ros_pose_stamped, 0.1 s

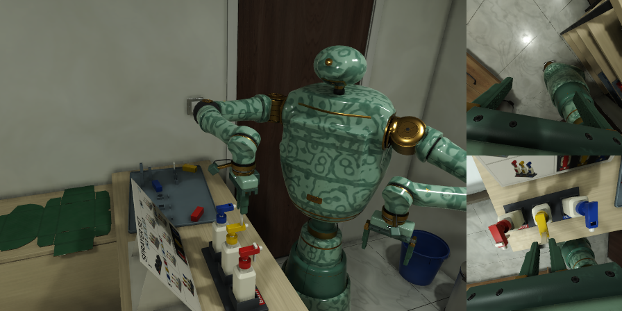R 486 -95 1118, 0 0 -100, -58 -81 0, 18. L 270 282 991, 0 0 -100, 0 -100 0, 110. Base. Camera 1215 376 1694, -74 -52 -42, -58 82 1
right_pose: {position: {x: 0.4861, y: -0.0950, z: 1.1179}, orientation: {x: 0.952, y: -0.305, z: -0.001, w: 0.001}}
right_gripper: {position: 0.0179}
left_pose: {position: {x: 0.2696, y: 0.2822, z: 0.9913}, orientation: {x: 1.000, y: 0.000, z: 0.000, w: 0.000}}
left_gripper: {position: 0.1100}
base: {forward: 0.0000, left: 0.0000, turn_left: 0.000}

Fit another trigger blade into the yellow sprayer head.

right_pose: {position: {x: 0.4855, y: -0.0950, z: 1.1095}, orientation: {x: 0.952, y: -0.305, z: -0.001, w: 0.000}}
right_gripper: {position: 0.0000}
left_pose: {position: {x: 0.2694, y: 0.2821, z: 0.9914}, orientation: {x: 1.000, y: 0.000, z: 0.000, w: 0.000}}
base: {forward: 0.0001, left: 0.0001, turn_left: 0.000}
